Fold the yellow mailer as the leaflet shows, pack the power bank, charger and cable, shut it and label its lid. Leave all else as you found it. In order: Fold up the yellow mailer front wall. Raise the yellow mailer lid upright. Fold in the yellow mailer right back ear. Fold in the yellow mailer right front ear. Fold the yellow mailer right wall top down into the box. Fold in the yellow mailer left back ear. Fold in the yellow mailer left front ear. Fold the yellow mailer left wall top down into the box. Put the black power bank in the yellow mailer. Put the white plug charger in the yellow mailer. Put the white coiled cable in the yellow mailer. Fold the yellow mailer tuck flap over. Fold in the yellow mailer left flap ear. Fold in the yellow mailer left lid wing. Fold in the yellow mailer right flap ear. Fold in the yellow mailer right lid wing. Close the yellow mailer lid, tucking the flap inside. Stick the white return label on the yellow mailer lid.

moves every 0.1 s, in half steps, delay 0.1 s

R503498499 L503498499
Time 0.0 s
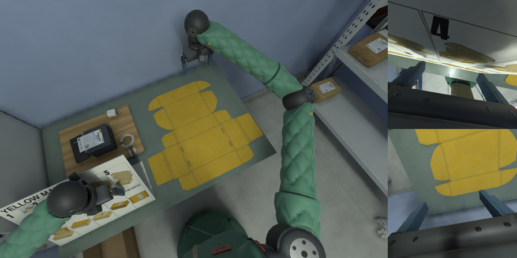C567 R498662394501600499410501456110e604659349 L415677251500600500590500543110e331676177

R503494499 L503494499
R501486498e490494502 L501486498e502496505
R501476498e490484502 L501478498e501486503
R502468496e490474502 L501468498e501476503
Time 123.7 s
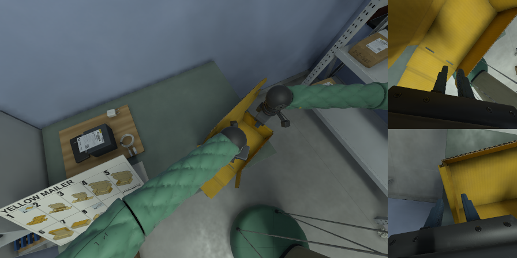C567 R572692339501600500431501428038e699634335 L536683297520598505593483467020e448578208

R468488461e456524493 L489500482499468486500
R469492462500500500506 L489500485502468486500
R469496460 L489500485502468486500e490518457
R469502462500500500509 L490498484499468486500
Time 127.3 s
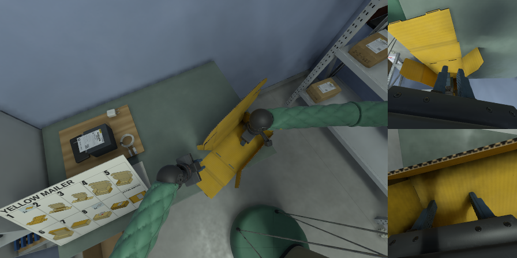C567 R560713325501600499431500428070e686646326 L503690290548579539458481589020e445599156

L479504509485472484500
L481502510485474484500e502502513
L478504516485474484500
L480508523486474485500
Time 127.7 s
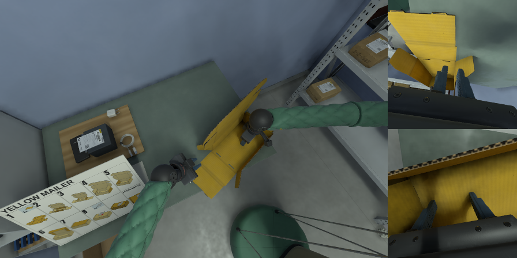C567 R560713325501600499431500428070e686646326 L498691291549577540440497580020e445600156

L481514531488480490500
L481512540492488493500
L481514550
L482518554498498499500
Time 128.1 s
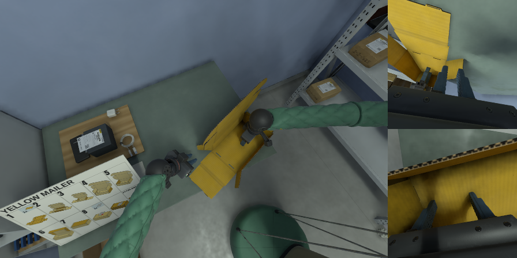C567 R560713325501600499431500428070e686646326 L493694298550576540429510570020e446602161

L481518558e516520561
L484518555
L488516548
L491512537
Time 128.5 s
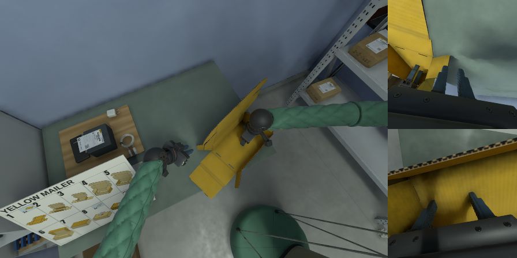C567 R560713325501600499431500428070e686646326 L489698310551576540429511569020e449606172

L496504520
hold
hold
hold
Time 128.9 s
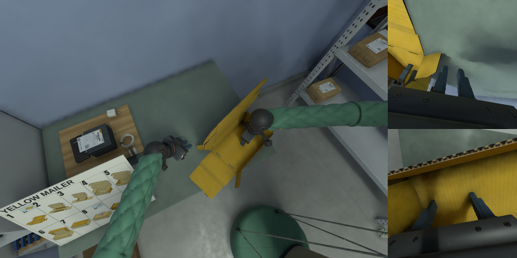C567 R560713325501600499431500428070e686646326 L488700315551576540429511569020e451608177

hold
hold
L502498501
hold
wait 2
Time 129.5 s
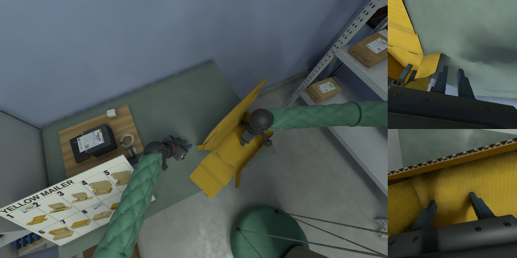C567 R560713325501600499431500428070e686646326 L488700315550576540429511569020e451608177

L506508511504498498500
L511520520507498495500
L520526523505500494500
L525526519505500494500
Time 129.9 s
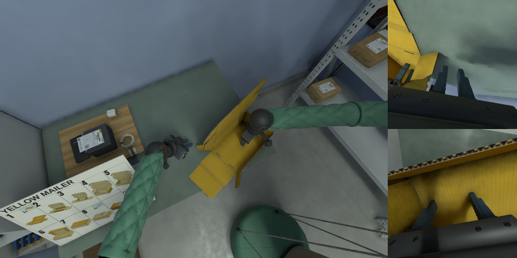C567 R560713325501600499431500428070e686646326 L489703318552574543428510569020e453611178

L525518514508498494500
L524514503509498492510
L523504491513498488500e517536483
L520498480517498483520
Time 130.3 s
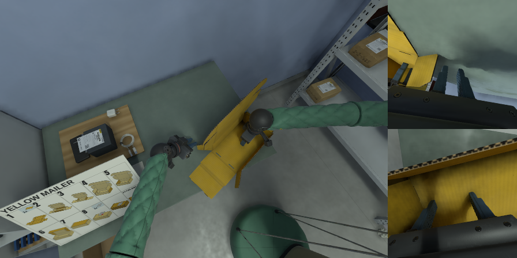C567 R560713325501600499431500428070e686646326 L494707320556568548428510569026e457618179

L517494475521496479500
L522494474525496474511
L521494473527496475500
L527494475525496477509
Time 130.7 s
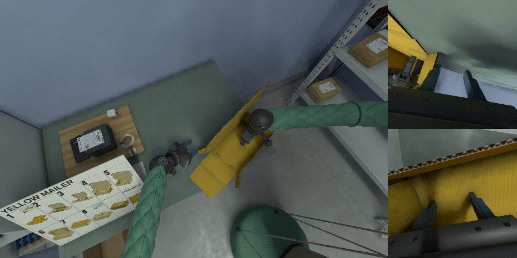C567 R560713325501600499431500428070e686646326 L496706315564550558429510569050e462628168

L527494478523496480500
L528494480519496482500
L527494478513496488500
L526494480509496492500
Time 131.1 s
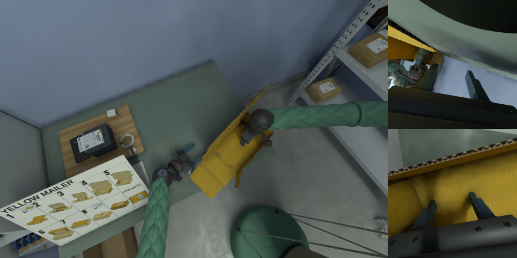C567 R560713325501600499431500428070e686646326 L501705310569531566429510569058e471640157

L527494478507498495500
L528494480e507508485
L530496484501500498500
L532496491
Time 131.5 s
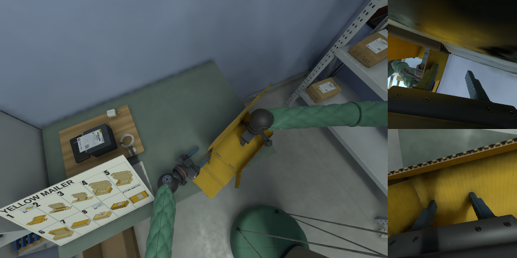C567 R560713325501600499431500428070e686646326 L507704305568527568428510569058e474643151

L534496498
L536496505
L535498509
L532498515
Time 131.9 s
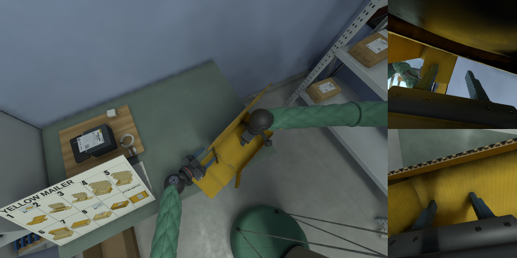C567 R560713325501600499431500428070e686646326 L514704306569526568428510569058e476644150

L530498521e506506527
L527498526
L519500530
L512500529500500500482
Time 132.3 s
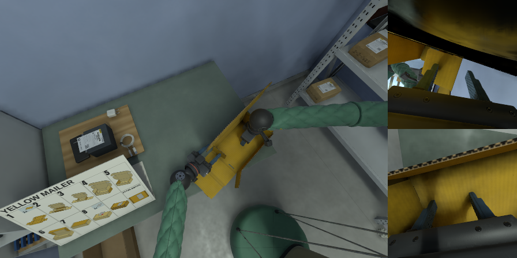C567 R560713325501600499431500428070e686646326 L519704310569526568428510569059e477645154

L512498523
L512496513500500500469
L508498509
L502498507500498500487
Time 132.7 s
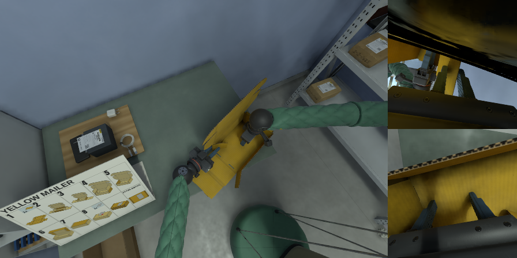C567 R560713325501600499431500428070e686646326 L522704314569526567429510569022e478647159

L499498507
L499496504
hold
hold
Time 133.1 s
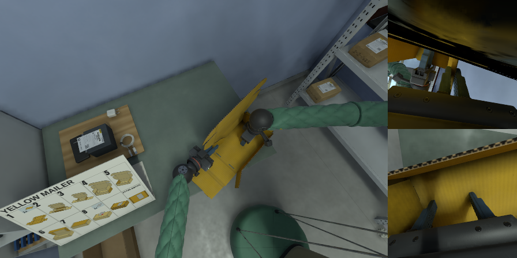C567 R560713325501600499431500428070e686646326 L521704316569526568428510569008e478647160

hold
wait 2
L500498500500500500503
L500498500500500500503
L500498500500500500497
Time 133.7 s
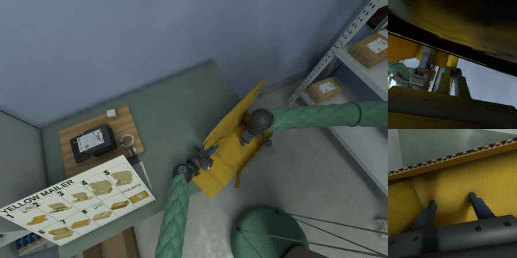C567 R560713325501600499431500428070e686646326 L521704316569526568428510569011e478647160

hold
L501498498502500501514
L502498494
L501498487500500500534
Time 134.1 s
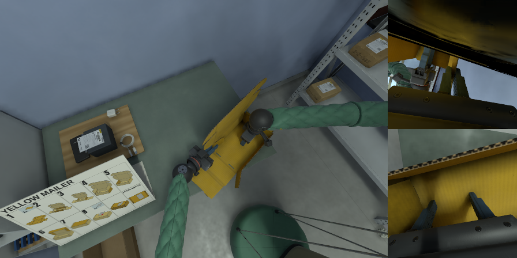C567 R560713325501600499431500428070e686646326 L521704316569526568428509569006e478647160

L496498480
L488496477500500500514e492494488
L480498472
L469498468500500500508
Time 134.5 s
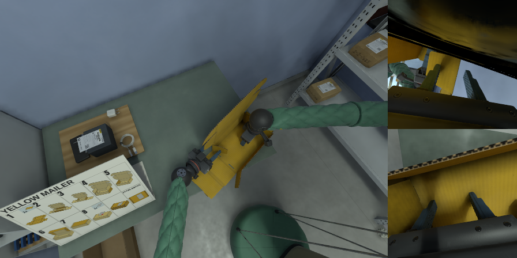C567 R560713325501600499431500428070e686646326 L519704312569526568428510569050e478646157

L466500465
L471498467500500500496
L484498467
L495496464500500500492
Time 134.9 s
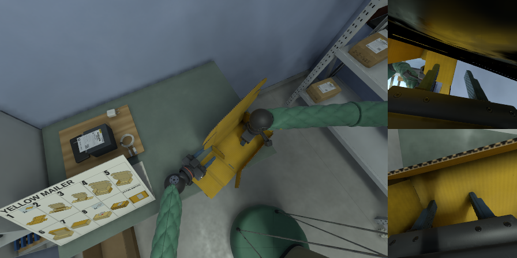C567 R560713325501600499431500428070e686646326 L513704305569526568428510569054e476644150

L498494451
L500492442500500500494e493486454
L505494436502500501500
L515496437503500503500
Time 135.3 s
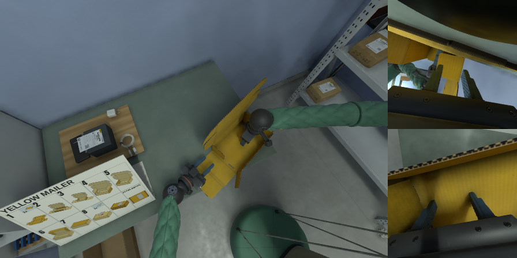C567 R560713325501600499431500428070e686646326 L512703294568526568428510569040e475642141

L528500440505500504500
L540502445506500505496
L546502450508500507500e513500458
L547502448508502507500
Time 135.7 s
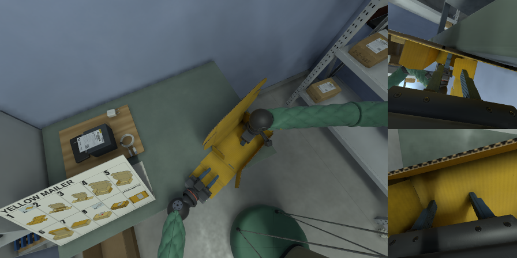C567 R560713325501600499431500428070e686646326 L519703282567526569427505569036e476641129

L549502447506502505500
L552502447506500505497
L552502447508500507500
L553504448508500507500
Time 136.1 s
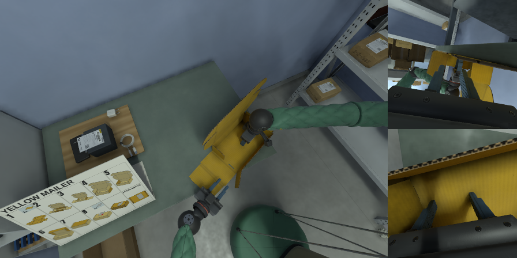C567 R560713325501600499431500428070e686646326 L529704270566526570428498569033e479640118

L555504449505500507500
L553502454503500505497e513498466
L553502461505500504507
L548504470
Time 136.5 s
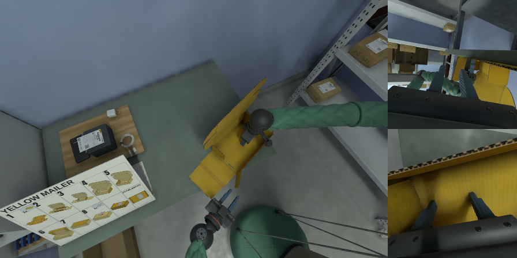C567 R560713325501600499431500428070e686646326 L540705260565527571428492569030e484640108

L537502479
L525500487
hold
hold
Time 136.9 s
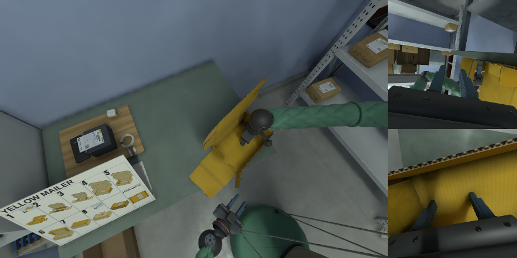C567 R560713325501600499431500428070e686647326 L547706256565526572428491569030e487640105

hold
L514498512
L524498524
L525498532e493512539
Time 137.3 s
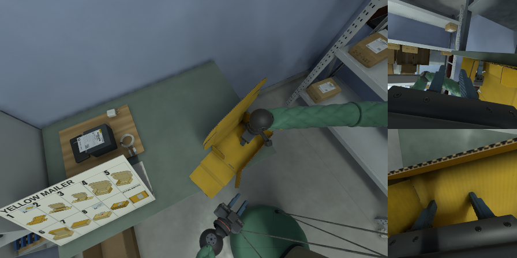C567 R560713325501600499431501428070e686647326 L549706258565526571428491569030e487641105

L515496534502500501510
L503494530
L493494523499500502520
L483494517
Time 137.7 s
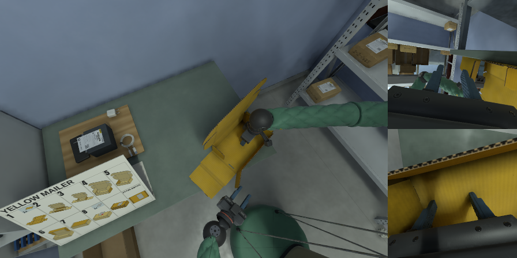C567 R560713325501600499431500428070e686646326 L551705264565526572428490569048e486643112

L476496516500500500508
L471496515
L471496515
L473496519
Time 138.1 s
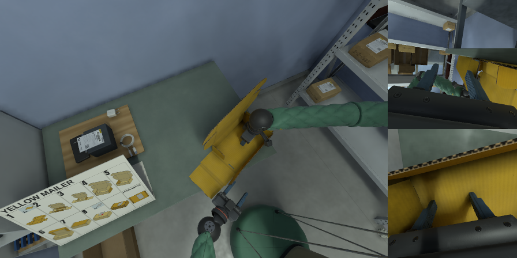C567 R560713325501600499431500428070e686646326 L545705267565526572428490569058e484643114

L477496523
L479496527
L482496530
L491496532
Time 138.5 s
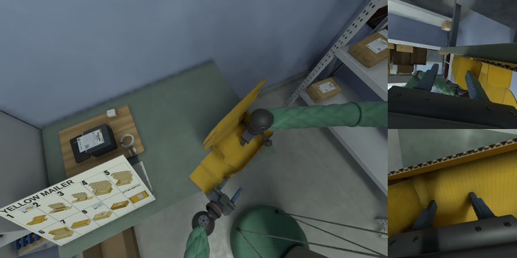C567 R560713325501600499431500428070e686646326 L540704273565526571428490569058e483643118

L497496534
L501494535
L504494535
L508496533
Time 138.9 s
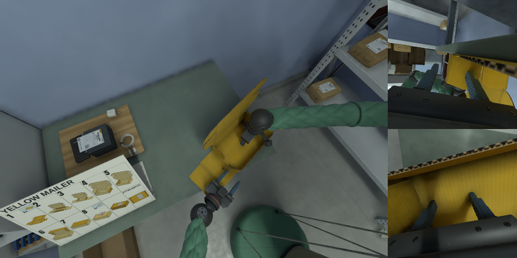C567 R560713325501600499431500428070e686646326 L539704280565526571428491569058e482645124

L513496530
L520498526e497506534
L526498522
L531496519
